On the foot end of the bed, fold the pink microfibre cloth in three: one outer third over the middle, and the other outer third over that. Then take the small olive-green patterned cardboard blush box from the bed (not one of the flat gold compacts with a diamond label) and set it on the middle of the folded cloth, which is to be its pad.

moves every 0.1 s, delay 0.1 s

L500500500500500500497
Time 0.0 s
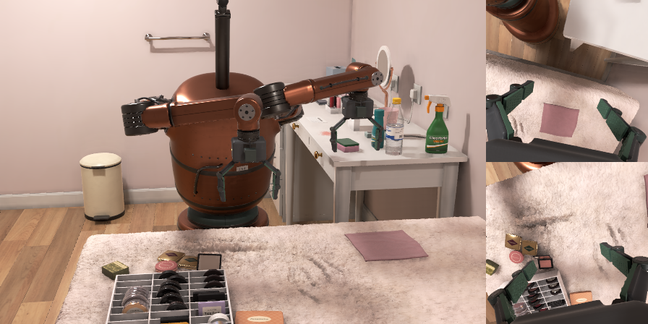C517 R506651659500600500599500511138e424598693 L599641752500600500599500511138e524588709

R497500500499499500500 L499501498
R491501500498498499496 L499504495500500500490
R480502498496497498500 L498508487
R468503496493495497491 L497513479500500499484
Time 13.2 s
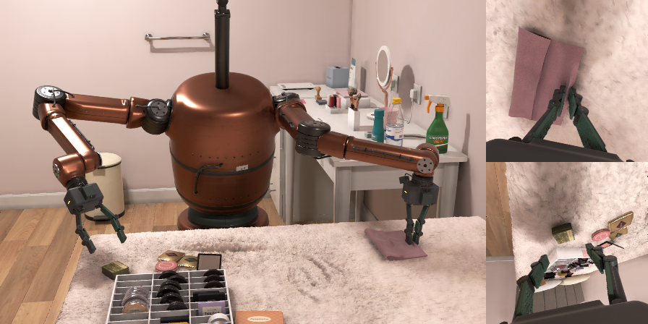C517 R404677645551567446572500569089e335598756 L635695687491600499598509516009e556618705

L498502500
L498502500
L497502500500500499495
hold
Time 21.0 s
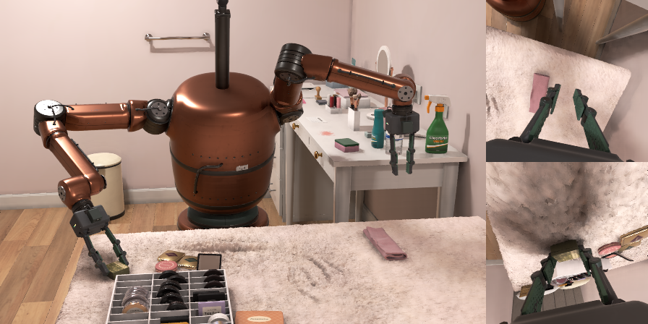C517 R408693641552567447571500570053e337610748 L632645719505600501599495512034e543560720

R505471501 L516490516499501504500
R510463502 L509495509
R512461503 L505498504500500501500
R512466503
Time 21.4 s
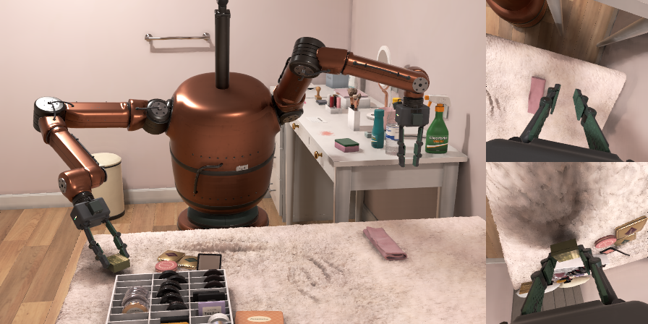C517 R409686641552567447571500570053e336606749 L638641725500600500599500511034e553557723

R510474503 L500499501
R506485502
hold
hold
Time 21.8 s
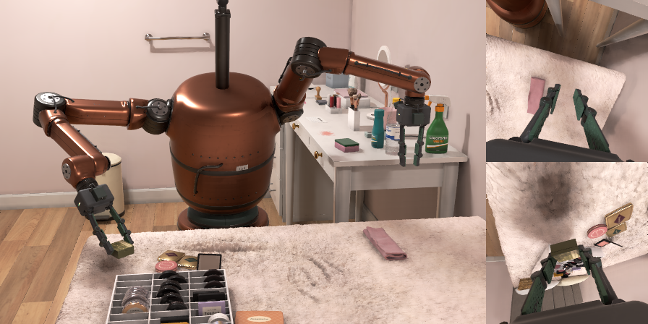C517 R413677642552567447571500570053e336603751 L638641725500600501599500511034e553557723

hold
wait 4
R499500500 L499500499
hold
hold
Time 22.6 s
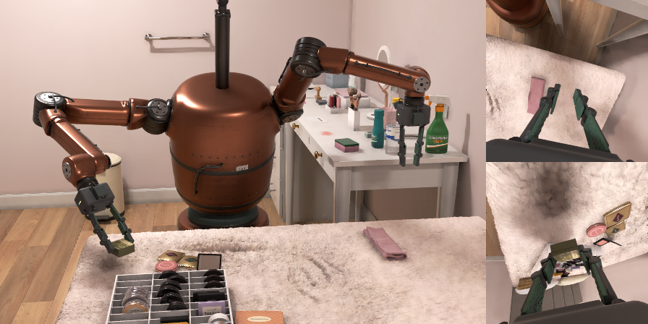C517 R413676642552567447571500570053e336603751 L638641725500600501599500511034e553557723

hold
hold
R506496502 L501499501
R513492503500499500500
R525485505499497500500
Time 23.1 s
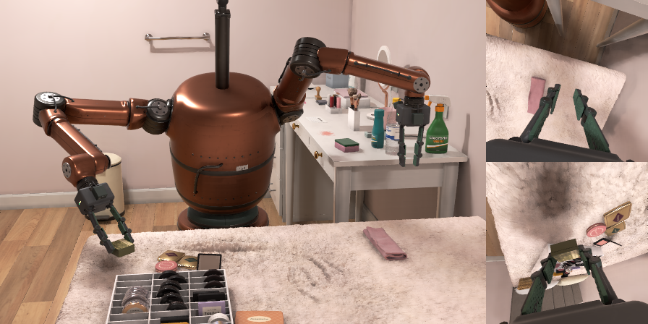C517 R413676642552567447571500570053e336603751 L638641725500600501599500511034e553557723

R536480507499495500500
R548475510500493500500
R556472511500492500500
R562474512500491500500e511507475
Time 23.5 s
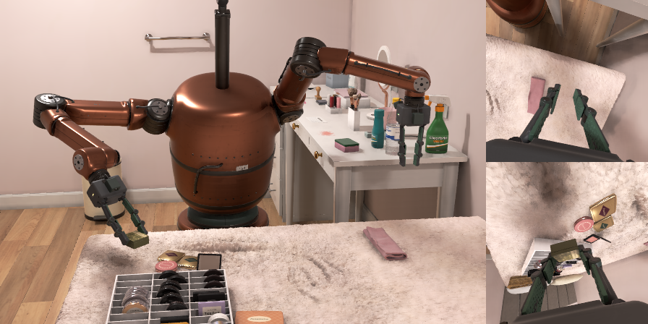C517 R425669644555567450567500574053e337603749 L638641725500600501599500511034e553557723

R565479513500491500500
R568486514500491499500
R569492515500491499500
R571497515499490499500
